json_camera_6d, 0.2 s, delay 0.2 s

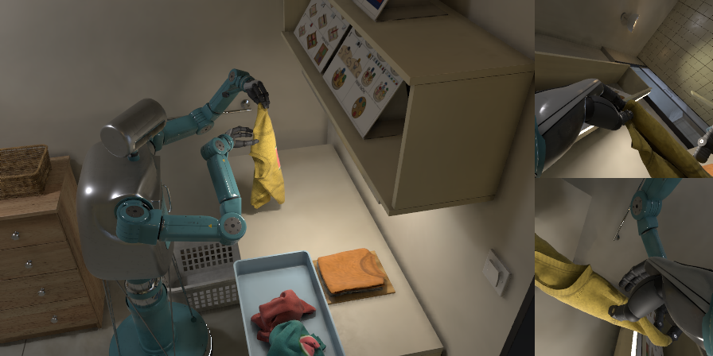R -57 -152 1829, 89 -7 46, -42 -53 73, 43, tips 15 19 124, 21 75 125, 4 77 125. L -10 -260 1773, 45 86 -25, -25 39 89, 0, tips 21 -49 121, 21 -59 126, 5 -46 121. Base. Camera 1378, -3 -80 -60
{"right": {"position": [-0.057, -0.152, 1.829], "rotation": [-0.190, 0.844, 0.502, -0.421, -0.532, 0.735], "gripper": 0.043, "thumb": [0.015, 0.019, 0.124], "index": [0.021, 0.075, 0.125], "middle": [0.004, 0.077, 0.125]}, "left": {"position": [-0.010, -0.260, 1.773], "rotation": [-0.857, 0.334, -0.391, -0.254, 0.388, 0.886], "gripper": 0.000, "thumb": [0.021, -0.049, 0.121], "index": [0.021, -0.059, 0.126], "middle": [0.005, -0.046, 0.121]}, "base": [0.000, 0.000, 0.000]}

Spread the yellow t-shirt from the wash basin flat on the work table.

{"right": {"position": [-0.039, -0.153, 1.838], "rotation": [-0.189, 0.844, 0.503, -0.423, -0.532, 0.734], "gripper": 0.043, "thumb": [0.015, 0.017, 0.124], "index": [0.021, 0.075, 0.125], "middle": [0.004, 0.076, 0.125]}, "left": {"position": [-0.011, -0.260, 1.773], "rotation": [-0.858, 0.334, -0.391, -0.254, 0.387, 0.886], "gripper": 0.000, "thumb": [0.020, -0.076, 0.104], "index": [0.019, -0.030, 0.112], "middle": [0.005, -0.042, 0.119]}, "base": [0.000, 0.000, 0.000]}
